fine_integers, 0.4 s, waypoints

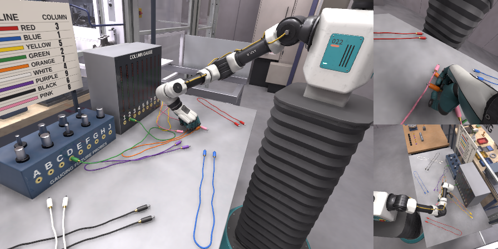R 214 -472 1, -23 -8 -97, -36 93 1, 8, tips 18 29 106, 18 61 105, 6 44 74, -10 40 66, -22 39 59. Base. Camera 917 93 515, -67 -56 -48, -67 74 8
21433,-47153,55,5344,-28431,521,831,1767,2915,10649,1844,6136,10542,626,4355,7404,-982,4038,6594,-2170,3933,5949,0,0,0

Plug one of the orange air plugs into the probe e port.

21367,-46989,-799,5283,-28453,640,1029,1777,2838,10630,1739,6560,10855,567,4324,7389,-996,3995,6567,-2112,3971,5890,-6,2,3
